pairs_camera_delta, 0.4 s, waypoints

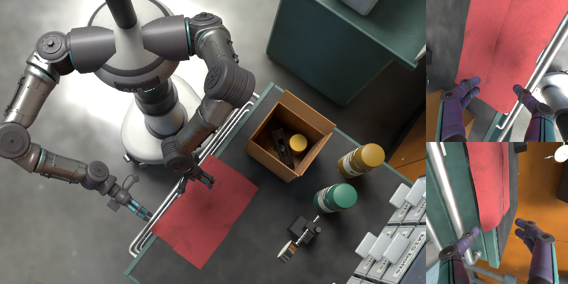R -181 194 1217, 75 62 23, 27 3 -96, 45, tips 0 -29 96, 8 28 97, -8 28 97. L -31 105 1199, 33 46 82, -85 -23 47, 41, tips 0 26 96, 8 -26 96, -8 -27 97. Camera 1257, 0 -19 -98

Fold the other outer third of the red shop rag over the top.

R: position x=+4 y=+4 z=+8 thumb thumb_x=+0 thumb_y=+0 thumb_z=+0 index index_x=+0 index_y=+0 index_z=+0 middle middle_x=+0 middle_y=+0 middle_z=+0 | L: position x=-22 y=-55 z=+34 rotation rx=-9.6 ry=+29.4 rz=+6.8 grip=+5 thumb thumb_x=+0 thumb_y=+4 thumb_z=+0 index index_x=+0 index_y=-3 index_z=+0 middle middle_x=+0 middle_y=-2 middle_z=+0
